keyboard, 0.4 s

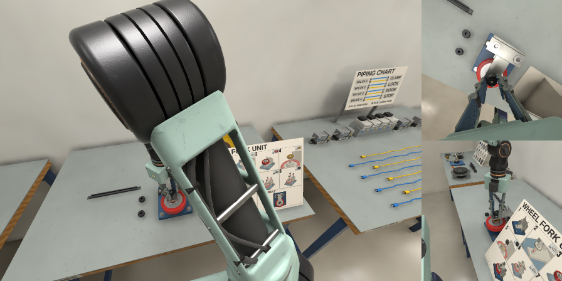R -153 586 372, 0 100 0, 54 0 84, 28. Base. Camera 716, 0 66 75, 100 0 0

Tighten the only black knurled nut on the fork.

> q51 z15
